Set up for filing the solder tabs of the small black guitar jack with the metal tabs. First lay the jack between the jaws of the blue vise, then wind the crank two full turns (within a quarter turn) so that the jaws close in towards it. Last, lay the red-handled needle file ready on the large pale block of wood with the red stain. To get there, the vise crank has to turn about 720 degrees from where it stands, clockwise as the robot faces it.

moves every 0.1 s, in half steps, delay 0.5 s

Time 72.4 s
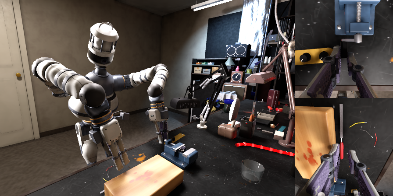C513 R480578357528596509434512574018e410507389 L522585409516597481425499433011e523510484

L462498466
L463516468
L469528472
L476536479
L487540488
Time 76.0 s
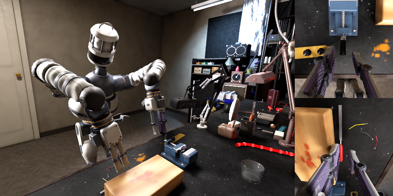C513 R480580357527596509434512574018e410509388 L517572405516597480425499434033e519503483

R493506505500490500500 L514482524502498499540
R490506506500484500500 L506494508503500501540
R486506508500478500500 L501500502503500501536
R484506509503476501500
R484506509503480503500
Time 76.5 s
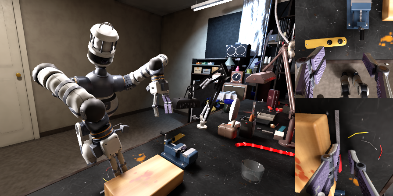C513 R480589356528596509435512575017e411512387 L523555421516597480425499434073e524495499

R488506507503486503500
R492500506501492502500
R495494504499496503510
R506486508493500509500
R518478517486502519500 L500500500
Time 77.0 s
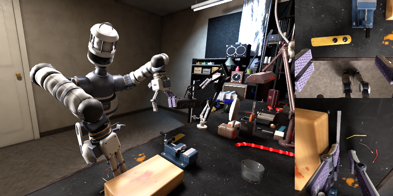C513 R478589358527595512425513565018e409513386 L525553424516597481425499433113e525495502

R529480523479502524500
R534488525478504524500
R534496520480504521500
R529500518485502517500
R517502510
